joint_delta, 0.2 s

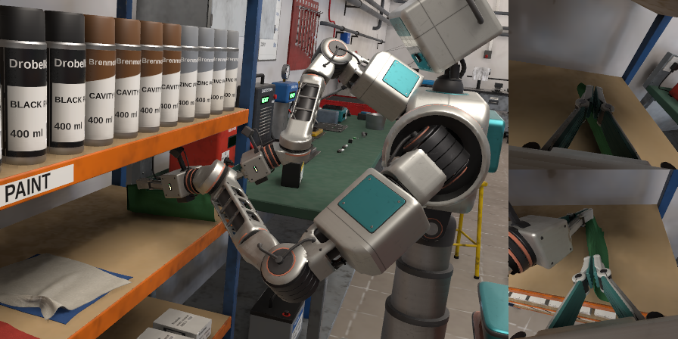R joints 120 -7 -128 106 -158 70 102, 613 87 1024, 83 22 -51, 30 -95 7, 2. L joints 41 26 -41 99 23 -51 -125, 772 138 1019, 92 -31 -25, -29 -95 11, 2. Torso joints 308. Camera 71 1442 1424, 28 -93 -23, -95 -31 9

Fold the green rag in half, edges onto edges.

R463487500456494436438502 L492495540502556382576503
